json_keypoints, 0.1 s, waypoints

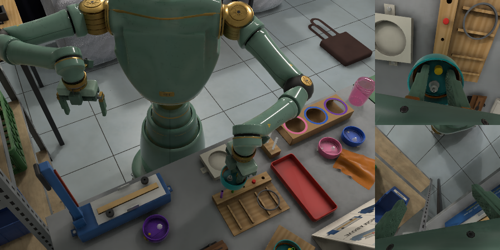R 363 -242 234, 0 0 -100, 0 100 0, 110. L 513 254 126, -1 0 -100, 91 41 -1, 28. Base. Camera 1062 108 1058, -62 -2 -78, -4 100 1
{"right": {"points": [362.8, -242.0, 353.8, 362.8, -307.2, 233.9, 362.8, -177.2, 233.8]}, "left": {"points": [513.8, 254.4, 246.2, 534.7, 263.9, 126.0, 490.7, 244.2, 126.4]}, "base": [0.0, 0.0, 0.000]}

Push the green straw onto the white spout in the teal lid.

{"right": {"points": [362.4, -241.8, 353.7, 362.4, -306.8, 233.8, 362.4, -176.8, 233.7]}, "left": {"points": [518.9, 254.8, 233.2, 542.0, 265.1, 113.2, 496.1, 244.6, 113.2]}, "base": [0.1, 0.4, 0.000]}
